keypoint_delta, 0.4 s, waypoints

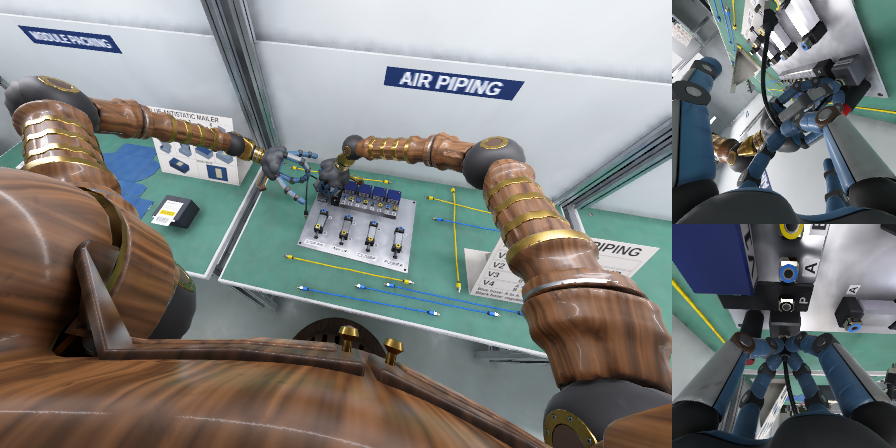R -55 789 643, -42 90 12, -79 -29 -54, 9, tips 0 -13 176, 15 1 177, 1 15 177, -13 0 176. L -105 670 601, 89 44 -14, -43 90 6, 0, tips 0 7 164, 115 0 177, -1 -10 164, -116 0 177. Base. Camera 871, 0 86 50, 100 0 0

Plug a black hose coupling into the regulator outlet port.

R499510500495498496508504505t500523484i464499472m499464472r534500473 L500500501499501499499501499t500482482i500500500m501528473r500500500 B500500500
